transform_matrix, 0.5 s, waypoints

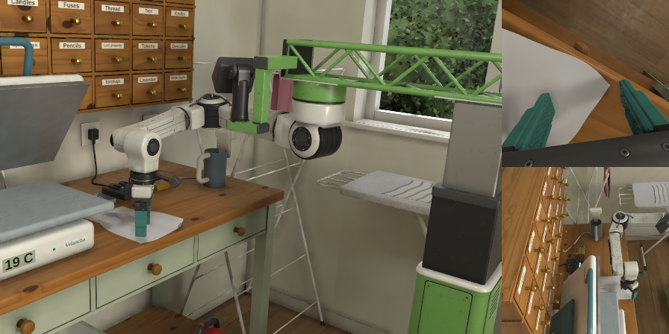R 663 305 38, 0 0 -100, -64 77 0, 80. Camera -352 1283 579, 55 -80 -25, -81 -58 6
matrix: -0.767 -0.642 -0.002 0.663 -0.642 0.767 -0.004 0.305 0.004 -0.002 -1.000 0.038; gripper: 0.080

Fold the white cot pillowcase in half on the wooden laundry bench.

matrix: -0.995 -0.098 0.001 0.685 -0.098 0.995 -0.005 0.301 -0.001 -0.005 -1.000 0.119
